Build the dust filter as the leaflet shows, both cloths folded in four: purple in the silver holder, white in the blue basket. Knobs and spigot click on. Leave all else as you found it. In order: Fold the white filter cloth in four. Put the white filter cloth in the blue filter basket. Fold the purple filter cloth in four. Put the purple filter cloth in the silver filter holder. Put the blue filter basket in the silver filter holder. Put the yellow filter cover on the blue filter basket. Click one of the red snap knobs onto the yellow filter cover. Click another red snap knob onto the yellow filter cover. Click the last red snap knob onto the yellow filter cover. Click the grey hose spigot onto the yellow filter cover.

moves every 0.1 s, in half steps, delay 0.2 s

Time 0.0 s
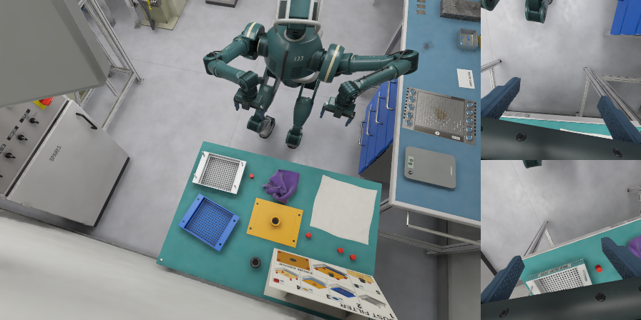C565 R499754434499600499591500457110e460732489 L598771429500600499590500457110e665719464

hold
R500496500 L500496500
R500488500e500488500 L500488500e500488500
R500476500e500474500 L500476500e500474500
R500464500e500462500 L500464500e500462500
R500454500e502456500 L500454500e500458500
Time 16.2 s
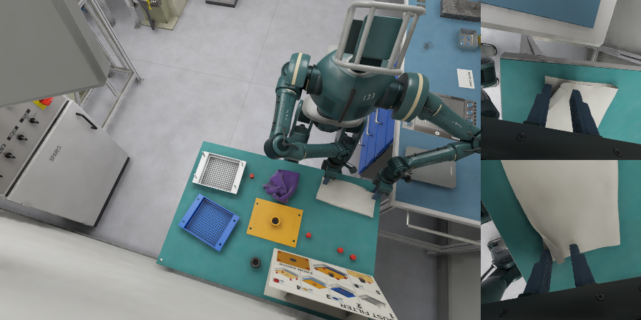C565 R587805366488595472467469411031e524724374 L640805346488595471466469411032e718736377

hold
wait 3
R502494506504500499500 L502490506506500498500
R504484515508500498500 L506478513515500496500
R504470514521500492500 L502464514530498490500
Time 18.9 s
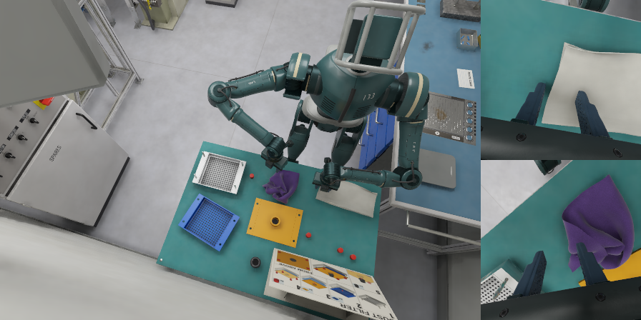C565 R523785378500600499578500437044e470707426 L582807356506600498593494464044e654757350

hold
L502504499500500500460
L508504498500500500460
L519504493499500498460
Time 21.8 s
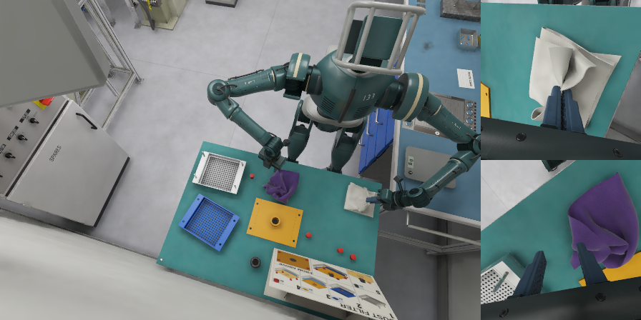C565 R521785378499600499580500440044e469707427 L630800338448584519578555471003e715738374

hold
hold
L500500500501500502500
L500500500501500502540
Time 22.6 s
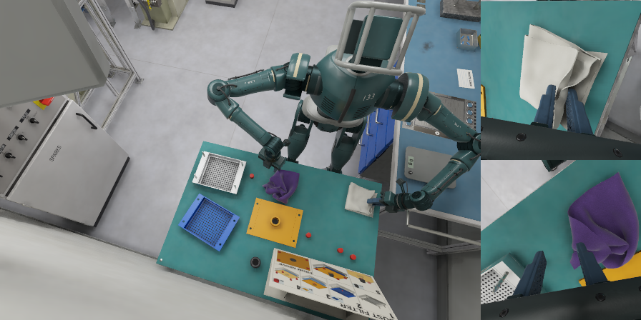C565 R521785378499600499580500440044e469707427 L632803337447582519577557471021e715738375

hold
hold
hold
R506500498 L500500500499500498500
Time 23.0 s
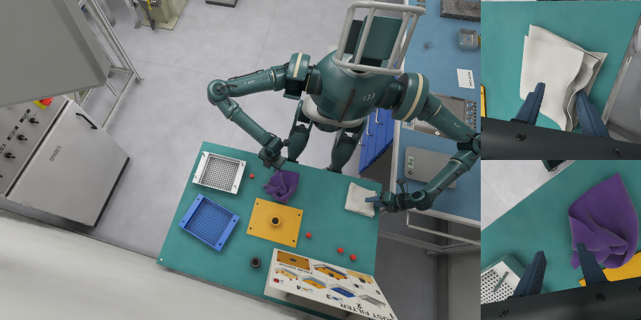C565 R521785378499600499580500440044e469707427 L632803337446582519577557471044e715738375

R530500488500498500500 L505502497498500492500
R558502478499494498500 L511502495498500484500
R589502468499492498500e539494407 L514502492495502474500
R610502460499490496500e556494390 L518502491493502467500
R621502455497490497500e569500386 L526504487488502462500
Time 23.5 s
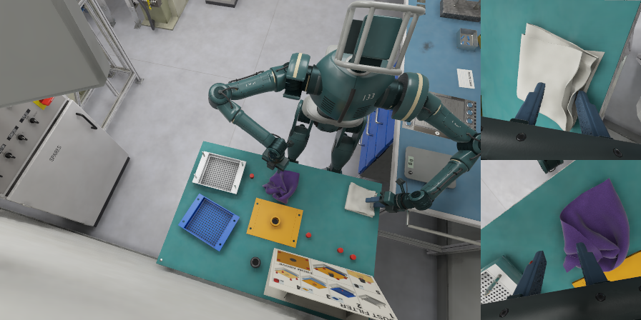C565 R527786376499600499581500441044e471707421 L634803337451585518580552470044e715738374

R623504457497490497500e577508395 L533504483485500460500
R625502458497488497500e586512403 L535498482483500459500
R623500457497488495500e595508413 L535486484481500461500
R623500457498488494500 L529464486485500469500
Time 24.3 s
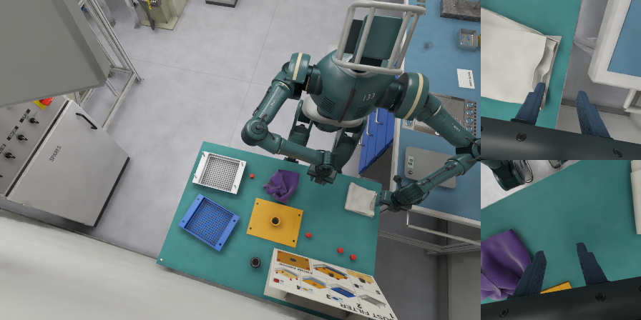C565 R576786358504600497589495455044e506709381 L645797331497600501593503464044e711736368

R619508456499488496500 L527470462500544500500
R603532460499490496500 L529474461500544500500
R582560468497492497500 L529474461500544500500
R545576482 L526476466500540500500
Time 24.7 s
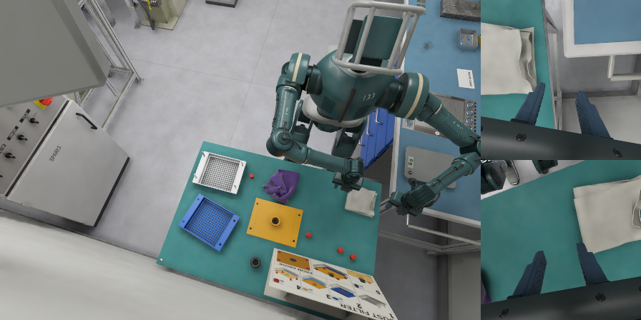C565 R602787349507600496592492462044e528714372 L650789324500600499581500441044e712732367

R515578494 L521478472500532500500
R497568497 L517484479500524500500
R498554499 L512488482500518500500
R498530499 L508496490500512500500
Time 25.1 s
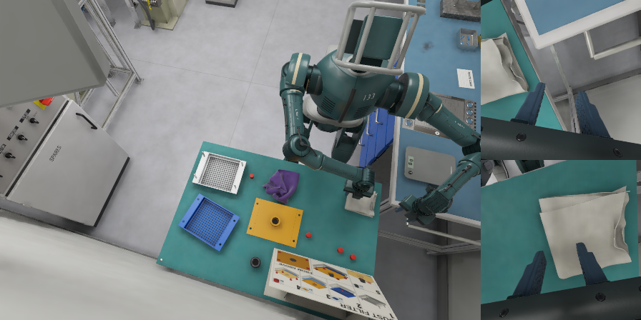C565 R613801345508600496593491465044e542724371 L656784317499600500561500421044e712730367

hold
hold
hold
hold
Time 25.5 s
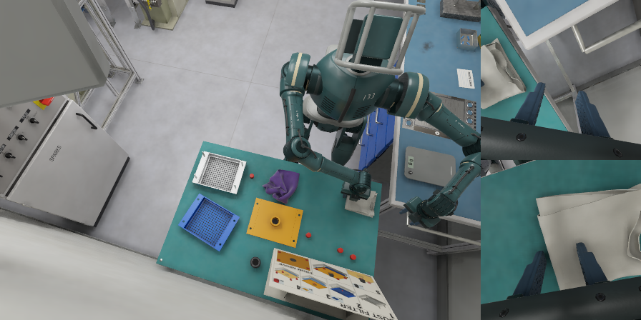C565 R613807345508600495593491465044e543727372 L657782314499600500553500415044e712730366

hold
R507508496499500498460 L500500500
R517506493499500498460
R528506488499500496460 L500500500
R527506491499500498500
hold
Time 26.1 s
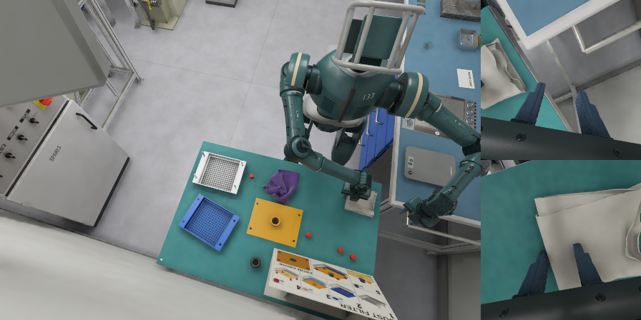C565 R614807345508600496593491465031e544728372 L657782315499600500553500415044e712730366

R506506498
hold
hold
hold
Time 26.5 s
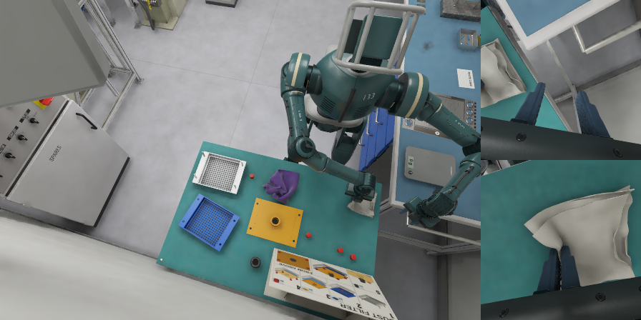C565 R617807343508600495593491465003e547728372 L657782315499600500553500416044e712730366

hold
R499478498501502504500
R499448498505506509500
R497422497505508511500
R489408499506510513500
R476398496505518509500
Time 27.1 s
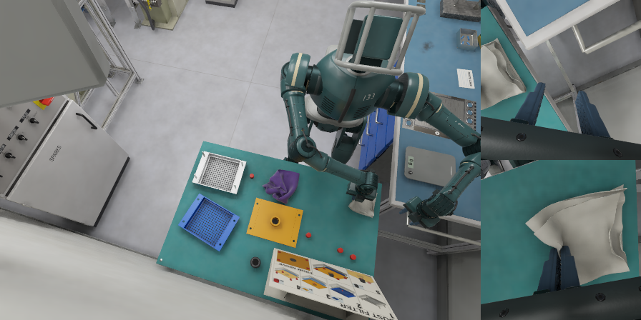C565 R618803343506600496593493463003e548725372 L657782314499600500554500416044e712730366

R461396494503528503500
R437408488499536498500
R412424482497538495500 L498500501
R392452477494538493500 L491500506499504498500
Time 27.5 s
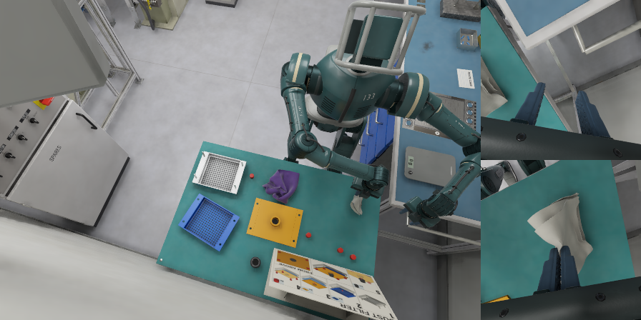C565 R613782342500600499588500452003e545713371 L657782314499600500554500416044e712730366

R383478473493536489500 L481500513499508498500
R377494473491536490500 L472502520500512500500
R376496471489534490500e388488544 L465502524500514500500
R377498473487534491500 L458502530500518500500
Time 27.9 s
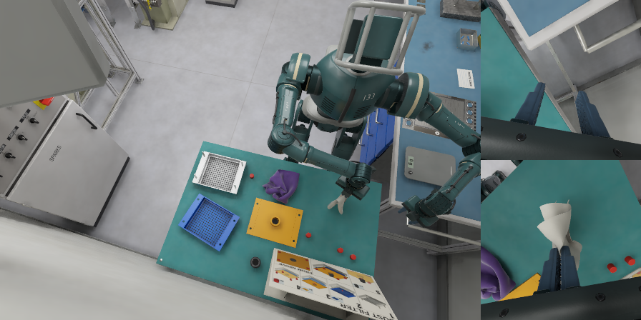C565 R592771338504600494571493430003e523706374 L655782316500600499551500414044e712730366

R375498473487534491500 L452502531500520500500
R374500471488534493500 L449502534500520500500e486506485
R372498470488534493500 L448502539500522500500
R372496472486534495500 L450502538500522500500
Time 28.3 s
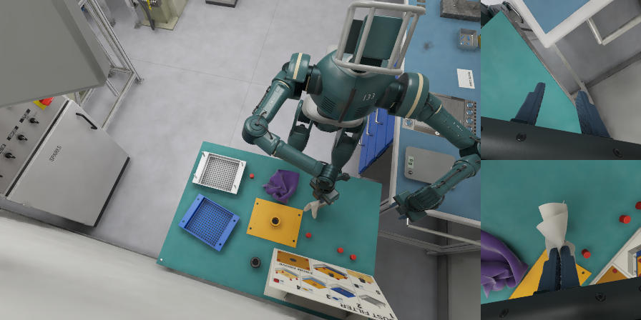C565 R567771333509598484551481416003e501705384 L647783322500600499540500409044e709732364

R372496472484534496500 L450504538500522500500
R374498471484534496500 L450502538500522500500
R374498471485534498500 L448502539502522501500
R372496470485536498500 L448502537502522499500
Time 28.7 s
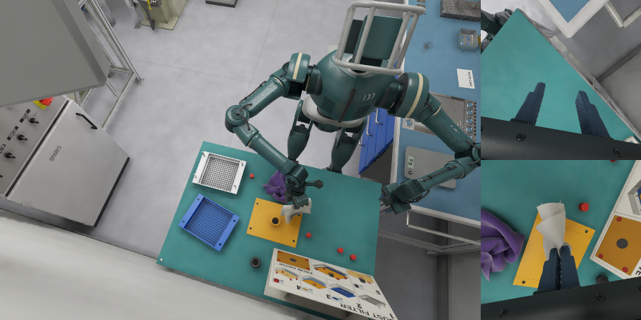C565 R540770327508596472529471409003e485707397 L637783330500600499526499403044e705734361

R370494470485536498500e469500548 L448504537500522500500
R368496471484534500500 L448504537500522500500
R370496470484534502500 L448504539500522500500
R371496472484534502500 L448502537500522500500
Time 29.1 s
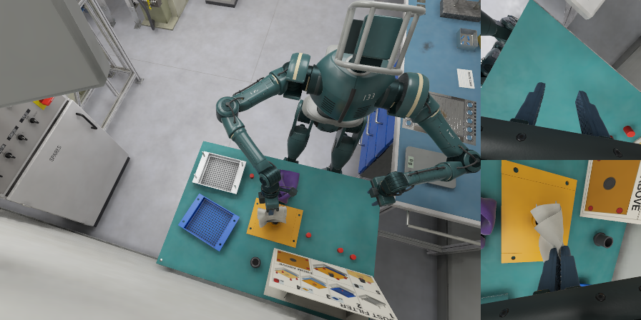C565 R513769321501592461505461408003e477708408 L626784338500600500510500400044e698738356

R371496474484534502500 L448502537500522500500
R369496475485534504500 L448502537501522502500
R371496472485534504500 L448502537501522502500
R369494473483534507500 L452502536500520500500e453498477
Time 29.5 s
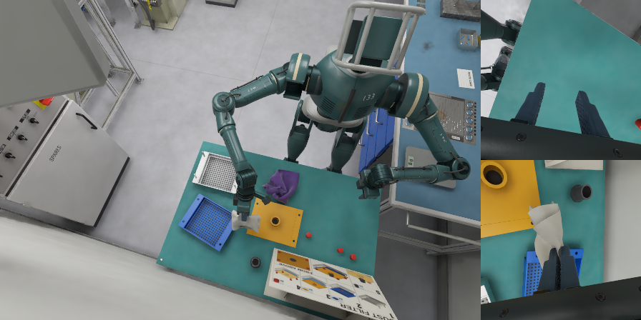C565 R486768316489587452484451415003e474710415 L615784345500600500494500400044e689742352

R369496475483534507500 L455500533500518500500e454484475
R373508476484530508500 L462500527500516500500e461488479
R386520477484526508500 L469502523500514500500
R414534481486516510500 L474502519500512500500
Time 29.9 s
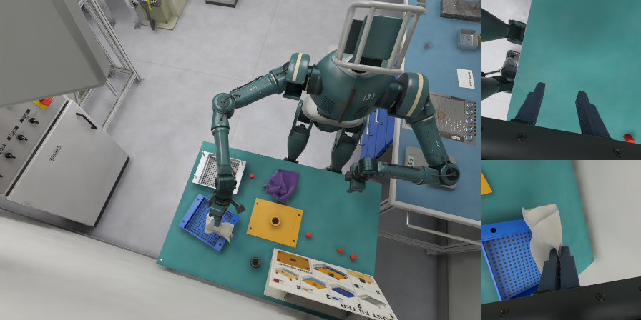C565 R459768311474581447466441427003e474712414 L605784353499600499479499402044e679742347

R449538487488506507500 L481500515500510500500
R478528494491500506500 L489500507
hold
L500500500
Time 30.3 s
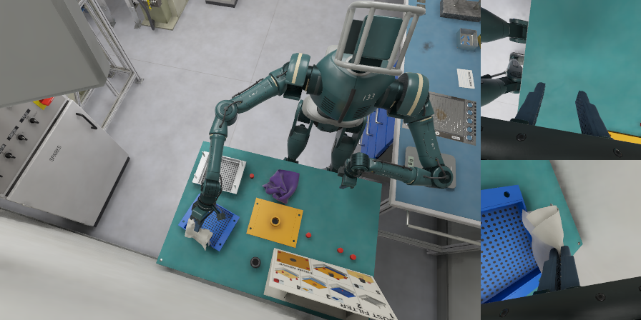C565 R440774307463574443461432438003e477718410 L599785357500600499470499404044e672743345

R502500499
hold
R500500500499500498500
hold
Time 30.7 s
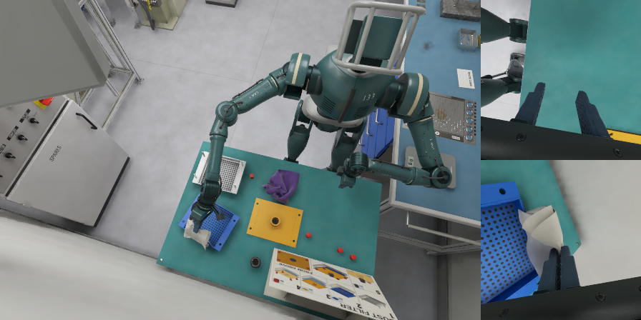C565 R439775307462572442463431439003e477718410 L599785357500600499470499405044e672743345

R500500500
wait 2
R513518517503500497500
R524538537507500496500
R529558546509500494500
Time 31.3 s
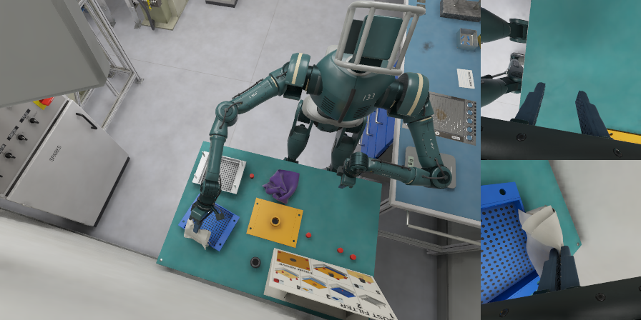C565 R439775307463572442462431439003e477719410 L599785357499600499470499405044e672743345

R526566543511500493500e492508517
R525568539512500493500
R525562539512500493500
R525558541511500493500
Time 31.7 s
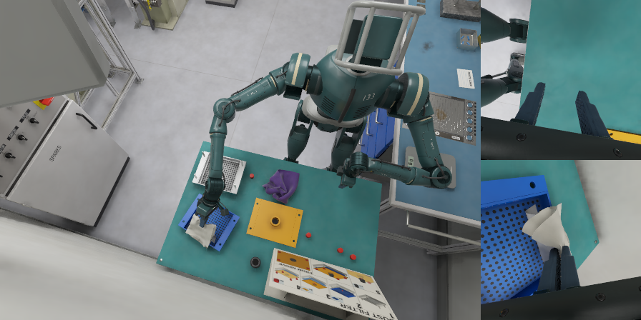C565 R445786315466577446460436435003e474720415 L599785358499600499470499405044e672743345

R526550543511500493500
R525544541509500494500
R522538536509500494500
R512524522
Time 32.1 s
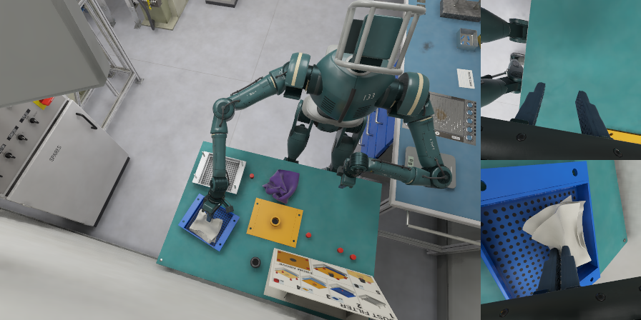C565 R450798323469582452457443430003e473722418 L599785357500600499470499405044e672743345

hold
hold
hold
R500500500500500500527
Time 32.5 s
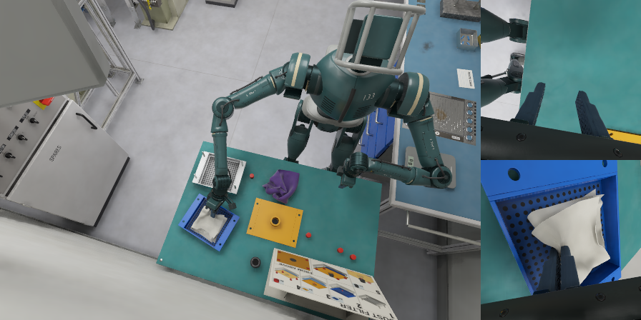C565 R453803328472585455455447428003e472724420 L599785357499600499470499405044e672743345

hold
hold
hold
hold
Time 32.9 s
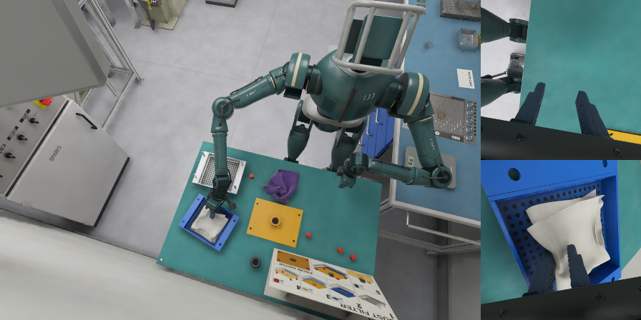C565 R453803328472585455455447428024e473724420 L599785357499600499470499405044e672743345

hold
R503488505506500498500
R510468514513500494500
R509442518527502485500
R506422513545502474500
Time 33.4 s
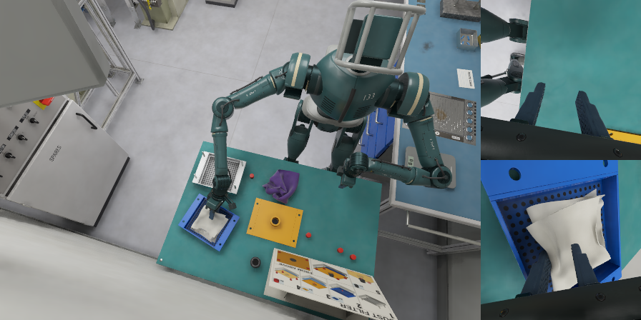C565 R453802328472586457455449427030e472723420 L599785357500600499470499405044e672743345

R510418506553498467500
R519432501552490470500
R526448503545484474500
R556470516535464482500
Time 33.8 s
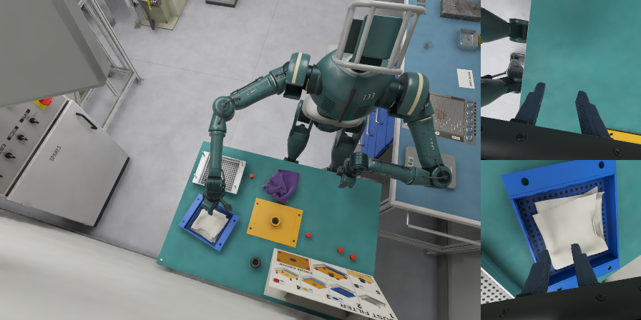C565 R454788331487597482449477417030e475717413 L599785358500600499470499405044e672743345

R589492532524440489500
R607508546519426495500
R610510549518424497500
R612510549519424501500
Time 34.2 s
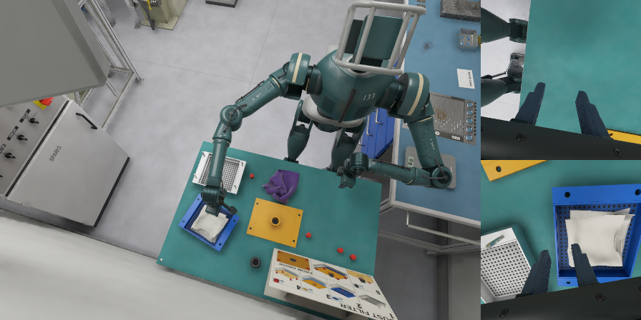C565 R466781334501600506471506404030e481715403 L599785357500600499470499405044e672743345

R612510547519424503500e503488495
R611510545518424506500e510488483
R611510543518424506500e514492476
R611510543517424508500e525494469
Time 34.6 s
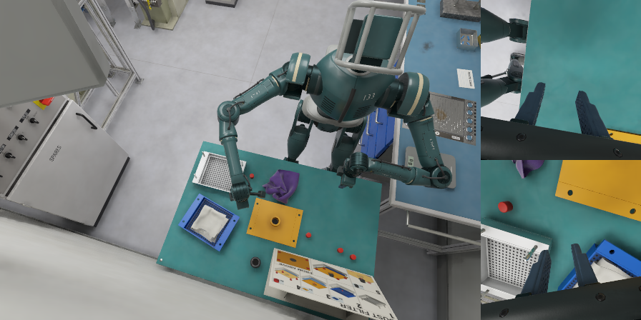C565 R489783344494598518525519405030e479713406 L599785357500600499470499405044e672743345

R610508541513424511500
R610510541512426513500
R605510538510428514500
R584524529507442512500
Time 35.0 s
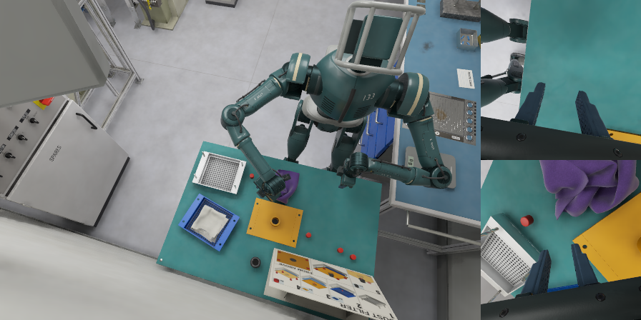C565 R512785352476595521568532434030e483711399 L599785357500600500470499405044e672743345

R559542519505458509500
R530556511503478503500
R509556504
R500538500
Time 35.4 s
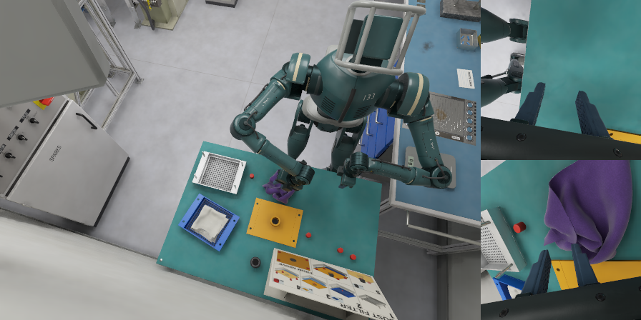C565 R530790358460591512586542470030e493713390 L599785358499600499470499405044e672743345

hold
hold
hold
R499504498500500500470
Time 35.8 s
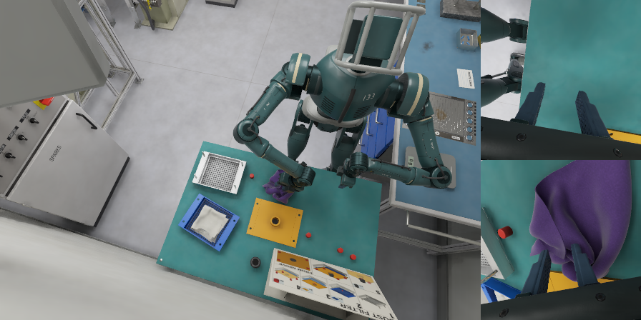C565 R531798359459591512587542473030e495717388 L599785357500600499470499405044e672743345

R499510498
R500512500
R498510501
R498506501
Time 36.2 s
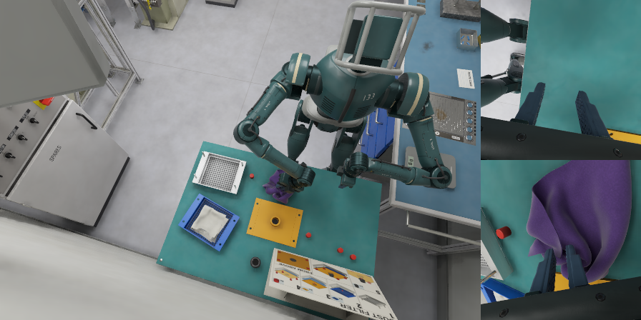C565 R531799359459591512587542473011e495718388 L599785357499600499470499405044e672743345

hold
hold
R493490504498500494500 L476508511501500502491e478502495
R482478511496500486500 L448516522e447496487
R469470516494500479500 L418524534e413502486
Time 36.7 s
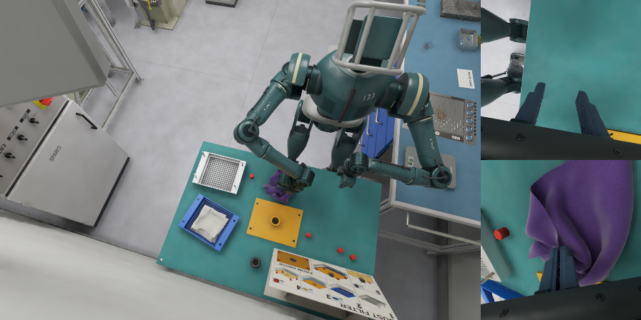C565 R530800359459591512587542473002e495719388 L599785357499600499470499405044e672743345

R463466522493500475500 L403526540
R458468536493500473500 L394530545
R453474548491500475500 L392532543500500500500
R448482555492500477500 L392532545
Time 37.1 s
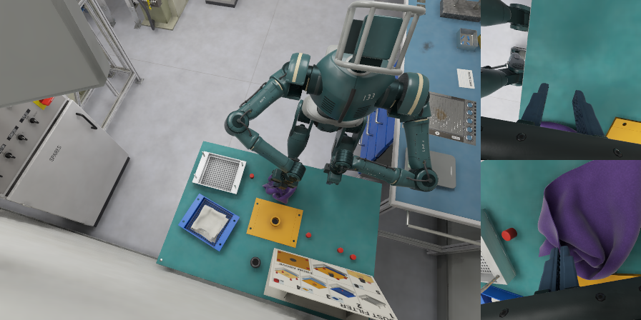C565 R525794362472596508591529472002e484715399 L584789364499600500470499405035e656744343

R450486555494500477500 L395532542
R455488549494500479500 L418544532
R462490543495500483500 L444556523
R469492533497500488500 L474560511
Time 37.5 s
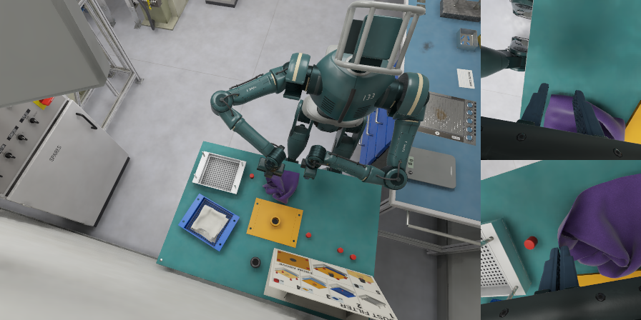C565 R515790373489599502595511471002e471713422 L562796373500600500470500405035e632748348

R480494524497500490500 L492554502501500502500
R489498513 L501534498
L501514498
hold
